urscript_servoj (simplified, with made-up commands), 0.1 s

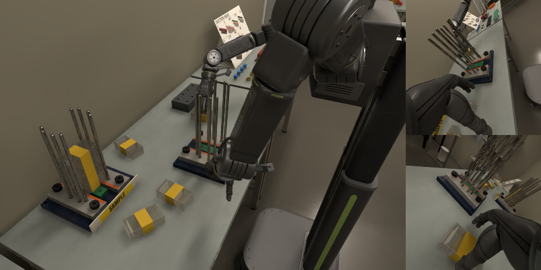R joints 66 30 -89 76 106 -52 -63, 510 -49 65, 0 0 -100, -11 99 0, 76, tips 12 -5 104, 20 83 105, 5 83 105, -8 34 56, -18 33 50. L joints -13 126 -56 124 40 28 21, 259 405 144, 0 0 -100, -62 78 0, 76, tips 13 5 105, 20 -84 106, 5 -84 106, -8 -34 55, -18 -33 50. Torso joints 847. Base. Camera 103 882 691, 33 -72 -61, -91 -42 1
right: servoj([1.1477, 0.5155, -1.5598, 1.3244, 1.8465, -0.9090, -1.1077])
right: rq_move(15)
right: set_thumb([0.012, -0.005, 0.104])
right: set_index([0.020, 0.083, 0.105])
right: set_middle([0.005, 0.083, 0.105])
right: set_ring([-0.008, 0.034, 0.056])
right: set_little([-0.018, 0.033, 0.050])
left: servoj([-0.2295, 2.2065, -0.9764, 2.1613, 0.7018, 0.4821, 0.3705])
left: rq_move(13)
left: set_thumb([0.013, 0.005, 0.105])
left: set_index([0.020, -0.084, 0.106])
left: set_middle([0.005, -0.084, 0.106])
left: set_ring([-0.008, -0.034, 0.055])
left: set_little([-0.018, -0.033, 0.050])
set_torso([0.847])
set_base([0.000, 0.000, 0.0000])

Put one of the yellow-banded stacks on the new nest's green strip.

right: servoj([1.1219, 0.4981, -1.5572, 1.2874, 1.8456, -0.8994, -1.1374])
right: rq_move(17)
right: set_thumb([0.012, -0.004, 0.104])
right: set_index([0.020, 0.083, 0.106])
right: set_ring([-0.008, 0.034, 0.055])
left: set_index([0.020, -0.083, 0.106])
left: set_little([-0.018, -0.033, 0.049])
set_base([0.000, 0.000, -0.0003])
